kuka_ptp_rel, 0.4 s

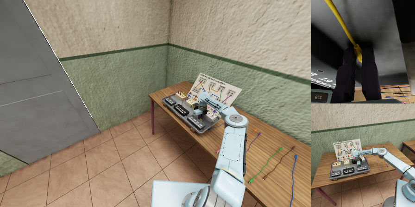R joints 38 83 70 56 148 -113 27, 668 -169 50, -27 -2 -96, 42 -90 -10, 9. Torso joints 585. Base. Camera 25 190 742, 76 5 -65, 6 -100 0

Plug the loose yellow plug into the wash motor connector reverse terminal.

PTP_REL {A1 -0.15, A2 -0.94, A3 -0.16, A4 -0.41, A5 1.28, A6 -0.85, A7 0.04}
GRIP(0.1)
